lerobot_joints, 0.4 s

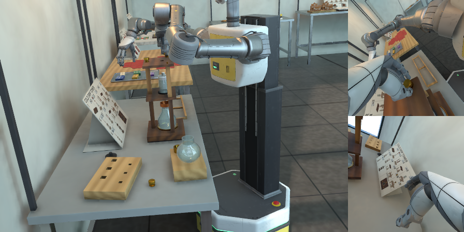R joints -35 87 50 124 99 -66 2, 441 -519 316, 0 0 -100, 92 39 0, 89, tips 10 -1 133, 26 104 135, 7 104 135, -11 44 71. L joints 93 27 -47 123 104 -73 9, 359 -148 409, 1 2 -100, 34 94 2, 23, tips 15 -31 134, 26 -69 136, 7 -70 135, -11 -47 60. Torso joints 654. Base. Camera 1101 1451 727, -40 -85 -35, -89 45 -7
{"right_j1.pos": -34.5, "right_j2.pos": 87.2, "right_j3.pos": 49.5, "right_j4.pos": 124.4, "right_j5.pos": 98.9, "right_j6.pos": -66.3, "right_j7.pos": 1.6, "right_grip.pos": 86, "right_thumb_x.pos": 10.1, "right_thumb_y.pos": -1.3, "right_thumb_z.pos": 133.4, "right_index_x.pos": 25.9, "right_index_y.pos": 103.5, "right_index_z.pos": 135.3, "right_middle_x.pos": 6.9, "right_middle_y.pos": 103.7, "right_middle_z.pos": 135.5, "right_ring_x.pos": -10.6, "right_ring_y.pos": 43.8, "right_ring_z.pos": 71.2, "left_j1.pos": 92.8, "left_j2.pos": 27.2, "left_j3.pos": -47.2, "left_j4.pos": 123.0, "left_j5.pos": 104.0, "left_j6.pos": -72.8, "left_j7.pos": 9.0, "left_grip.pos": 22, "left_thumb_x.pos": 15.3, "left_thumb_y.pos": -30.6, "left_thumb_z.pos": 134.2, "left_index_x.pos": 26.0, "left_index_y.pos": -69.4, "left_index_z.pos": 135.5, "left_middle_x.pos": 6.7, "left_middle_y.pos": -70.0, "left_middle_z.pos": 134.8, "left_ring_x.pos": -10.6, "left_ring_y.pos": -47.0, "left_ring_z.pos": 60.2, "t1.pos": 654.1, "forward.pos": 0.0, "left.pos": 0.0, "turn_left.pos": 0.0}

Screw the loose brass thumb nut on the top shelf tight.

{"right_j1.pos": -34.6, "right_j2.pos": 87.2, "right_j3.pos": 49.4, "right_j4.pos": 124.4, "right_j5.pos": 98.8, "right_j6.pos": -66.2, "right_j7.pos": 1.6, "right_grip.pos": 86, "right_thumb_x.pos": 10.4, "right_thumb_y.pos": -1.3, "right_thumb_z.pos": 133.4, "right_index_x.pos": 26.3, "right_index_y.pos": 103.6, "right_index_z.pos": 135.3, "right_middle_x.pos": 6.8, "right_middle_y.pos": 104.1, "right_middle_z.pos": 135.4, "right_ring_x.pos": -10.7, "right_ring_y.pos": 43.8, "right_ring_z.pos": 71.3, "left_j1.pos": 101.9, "left_j2.pos": 30.1, "left_j3.pos": -57.1, "left_j4.pos": 136.0, "left_j5.pos": 78.1, "left_j6.pos": -79.4, "left_j7.pos": 72.5, "left_grip.pos": 27, "left_thumb_x.pos": 15.4, "left_thumb_y.pos": -28.2, "left_thumb_z.pos": 134.2, "left_index_x.pos": 25.8, "left_index_y.pos": -73.9, "left_index_z.pos": 135.5, "left_middle_x.pos": 6.7, "left_middle_y.pos": -72.0, "left_middle_z.pos": 134.8, "left_ring_x.pos": -10.6, "left_ring_y.pos": -46.0, "left_ring_z.pos": 65.4, "t1.pos": 654.8, "forward.pos": -0.1, "left.pos": -0.1, "turn_left.pos": 0.0}
